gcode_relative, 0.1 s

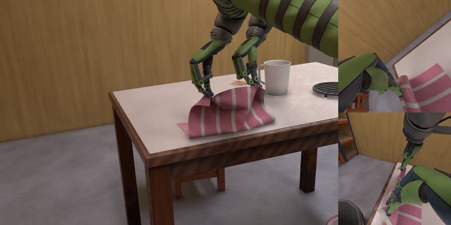R 480 -225 137, -30 25 -92, 70 71 -4, 0, tips 15 25 147, 19 40 144, 6 39 71. L 584 -114 138, -15 11 -98, -69 -72 3, 0, tips 19 -35 147, 15 -48 143, 6 -36 66. Camera 176 857 452, 46 -82 -33, -88 -47 -7

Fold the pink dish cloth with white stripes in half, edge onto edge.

T1 G91 G1 X10.1 Y-10.1 Z-8.8 A0.3 B0.3 C0.0 S0.0
T2 G91 G1 X10.5 Y-10.3 Z-8.7
T2 M100 (thumb) -0.2 -1.8 -0.2
T2 M100 (index) 0.3 1.9 -0.9
